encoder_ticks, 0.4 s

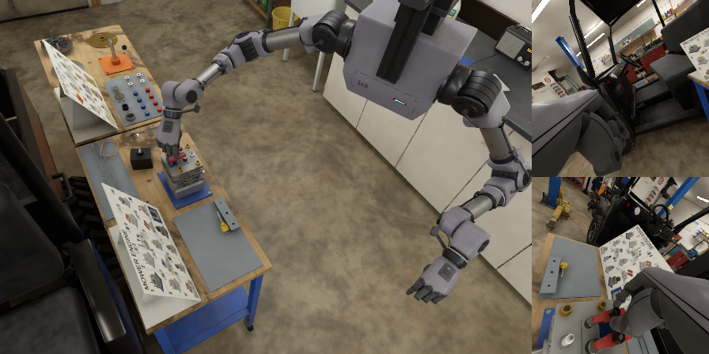R joints -7 60 89 81 -51 -37, 433 -552 221, 0 -1 -100, 89 46 -1, 4, tips 15 33 125, 22 61 126, 5 43 74, -11 40 66, -27 38 59. L joints -25 42 124 23 -36 24, 435 359 280, 32 -14 -94, -94 9 -34, 0, tips 21 -44 80, 20 -47 125, 5 -44 74, -11 -40 66, -27 -37 60. Torso joints 676. Base. Camera 1036 167 1256, -55 -30 -78, -57 81 9
1969,2729,3056,2971,1467,1624,4,15,33,125,22,61,126,5,43,74,-11,40,66,-27,38,59,1768,2524,3456,2308,1639,2325,0,21,-44,80,20,-47,125,5,-44,74,-11,-40,66,-27,-37,60,676,0,0,2048

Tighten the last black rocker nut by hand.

1899,2735,3122,2810,1558,1908,2,15,34,124,21,59,125,5,43,73,-11,40,65,-27,38,59,1767,2524,3456,2308,1639,2326,0,21,-45,81,21,-47,125,5,-44,74,-11,-40,66,-27,-37,60,676,0,0,2048
